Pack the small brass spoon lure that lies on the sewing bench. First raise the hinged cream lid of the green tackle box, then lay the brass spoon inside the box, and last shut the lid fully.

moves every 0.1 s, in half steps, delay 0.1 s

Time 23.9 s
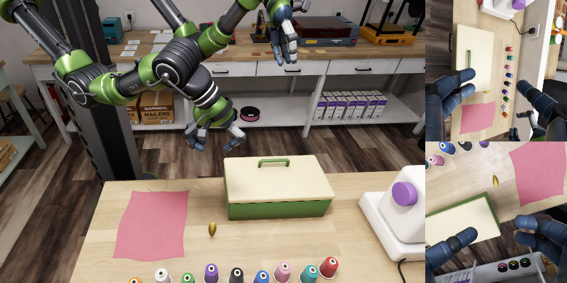C541 R501608366501600506402500520044t500469630i512530631m488530631e415586409 L550569415528587459504456410055t500537645i512464646m488464646e484590490

R498526501e503524497 L498526501e503526497
R498536501e503534497 L498536499e503536497
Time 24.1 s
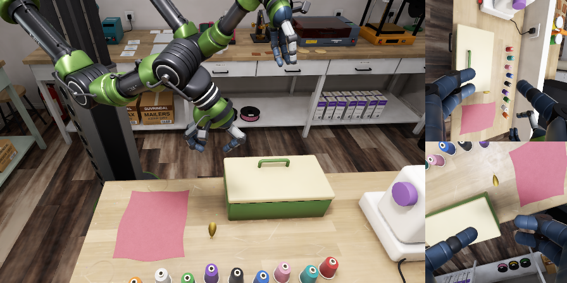C541 R501609367501600506402500520044t500469630i512530631m488530631e415587409 L550570416528587459504456410055t500537645i512464646m488464646e484591490

R498546501e503542497 L498544499e503544497
R498554501e502548499 L498554499e501552498
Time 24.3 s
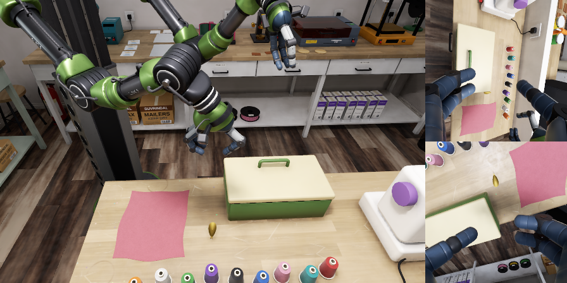C541 R501612367501600506402500520044t500469630i512530631m488530631e415590409 L550573416528587459504456410055t500537645i512464646m488464646e484594490

R496564501e501554498 L496564501e498558501
R496562501e501554498 L496564501e498558501
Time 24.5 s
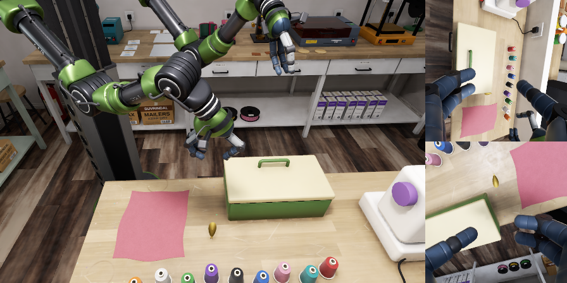C541 R501616367501600507402500520044t500469630i512530631m488530631e415594409 L550577415528587459504456410055t500537645i512464646m488464646e484598490

R496560501e501552498 L496560501e498558501
R498552501e503548497 L498552501e501552498
